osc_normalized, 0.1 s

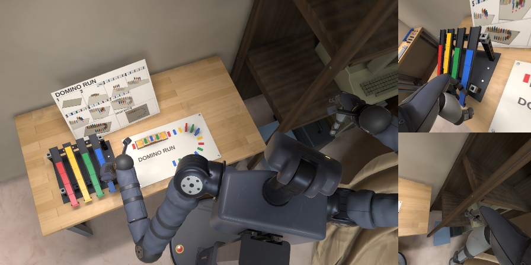R 350 -176 586, 0 0 -100, 100 0 0, 96, tips 15 -12 123, 21 106 124, 4 106 125, -13 107 122, -28 104 102. L 130 536 109, -1 -23 -97, 6 -97 23, 23, tips 15 -21 124, 15 -73 125, 6 -43 74, -10 -40 66, -21 -39 60. Base. Camera -185 245 1470, 39 -1 -92, 19 -98 9

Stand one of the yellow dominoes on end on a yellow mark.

[0.000, 0.000, 0.000, 0.000, 0.000, 0.000, -1.00, 0.000, 0.000, 0.000, 0.000, 0.000, 0.000, 0.000, 0.000, 0.000, 0.000, 0.000, 0.000, 0.000, 0.000, 0.000, -0.121, 0.114, 0.008, 0.032, 0.088, 0.144, 0.54, 0.000, 0.000, 0.000, 0.000, 0.000, 0.000, 0.000, 0.000, 0.000, 0.000, 0.000, 0.000, 0.000, 0.000, 0.000, 0.000, 0.000, 0.000]
